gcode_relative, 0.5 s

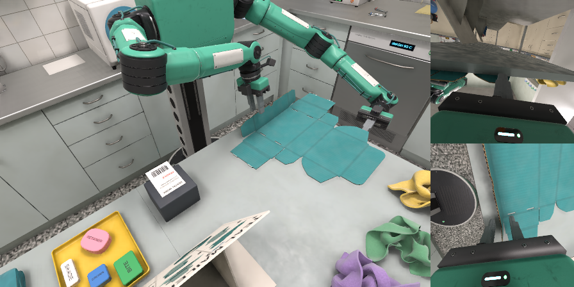R 436 37 88, 20 6 -98, 97 13 21, 32. L 696 334 -17, 24 -97 -6, 97 24 0, 0. Camera 997 -460 625, -64 35 -68, 55 83 -10

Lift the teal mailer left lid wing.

T1 G91 G1 X40.5 Y18.2 Z2.2 A9.2 B7.0 C1.6 S40.8
T2 G91 G1 X2.4 Y-15.1 Z0.6 A0.6 B0.1 C0.0 S0.0
